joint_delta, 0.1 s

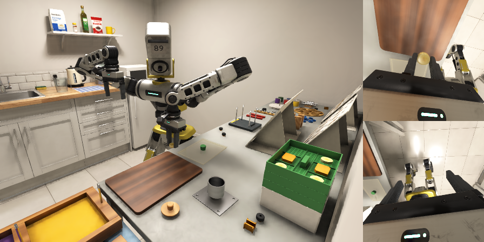R joints 122 37 -78 118 -51 104 -92, 281 -111 262, 0 0 -100, 0 -100 0, 110. L joints -17 123 20 137 -67 67 43, 294 262 96, 0 -1 -100, -18 -98 1, 31. Torso joints 350. Base. Camera 915 715 486, -78 -51 -35, -55 84 0

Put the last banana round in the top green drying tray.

L615424426467502600419494 B500500500
